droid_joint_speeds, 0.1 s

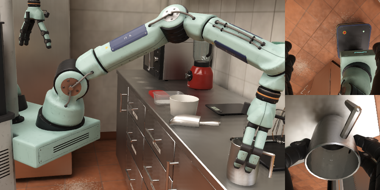R joints 48 40 -64 69 4 98 31, 133 -819 72, -6 21 -98, -96 -27 0, 74, tips 0 -51 176, 15 47 178, -15 45 178. L joints -35 -16 -18 118 -55 101 80, 342 295 299, 0 0 -100, 0 -100 0, 152, tips 0 92 177, 15 -91 178, -15 -91 178. Torso joints 520. Camera -732 -995 447, 83 50 -24, 53 -85 4

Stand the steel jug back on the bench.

[-0.01, 0.01, 0.00, 0.03, 0.02, -0.04, 0.01, 0.61, 0.000, 0.000, 0.000, 0.000, 0.000, 0.000, 0.000, 0.000, 0.000, 0.00, 0.00, 0.00, 0.00, 0.00, 0.00, 0.00, 0.00, 0.000, 0.000, 0.000, 0.000, 0.000, 0.000, 0.000, 0.000, 0.000, 0.000]
